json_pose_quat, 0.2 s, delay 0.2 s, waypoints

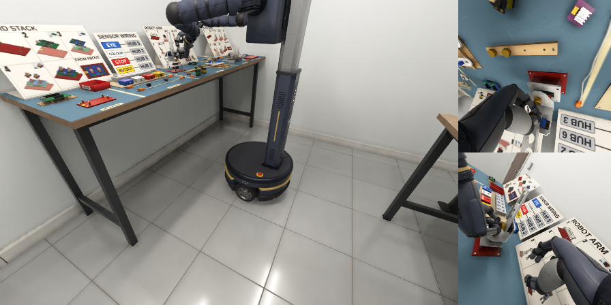R 707 -51 983, 15 21 -97, 55 79 26, 33, tips 15 23 124, 24 71 125, 7 71 125, -10 40 66, -21 39 59. L 652 97 952, 90 34 -26, 1 59 81, 0, tips 21 -43 121, 18 -54 123, 6 -43 64, -10 -41 57, -21 -40 52. Base. Camera -369 1203 1127, 39 -74 -55, -88 -48 2
{"right": {"position": [0.707, -0.051, 0.983], "rotation": [0.041, 0.298, 0.946, 0.123], "gripper": 0.033, "thumb": [0.015, 0.023, 0.124], "index": [0.024, 0.071, 0.125], "middle": [0.007, 0.071, 0.125], "ring": [-0.010, 0.040, 0.066], "little": [-0.021, 0.039, 0.059]}, "left": {"position": [0.652, 0.097, 0.952], "rotation": [0.474, 0.244, 0.755, 0.381], "gripper": 0.000, "thumb": [0.021, -0.043, 0.121], "index": [0.018, -0.054, 0.123], "middle": [0.006, -0.043, 0.064], "ring": [-0.010, -0.041, 0.057], "little": [-0.021, -0.040, 0.052]}, "base": [0.000, 0.000, 0.000]}

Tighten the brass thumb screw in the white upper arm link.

{"right": {"position": [0.706, -0.053, 0.984], "rotation": [0.042, 0.299, 0.945, 0.124], "index": [0.024, 0.070, 0.125], "ring": [-0.010, 0.040, 0.067]}, "left": {"position": [0.651, 0.089, 0.958], "rotation": [0.483, 0.235, 0.762, 0.361], "gripper": 0.013, "thumb": [0.015, -0.026, 0.125], "index": [0.014, -0.068, 0.126], "middle": [0.006, -0.043, 0.072], "ring": [-0.010, -0.040, 0.065], "little": [-0.021, -0.039, 0.060]}, "base": [0.000, 0.000, -0.001]}
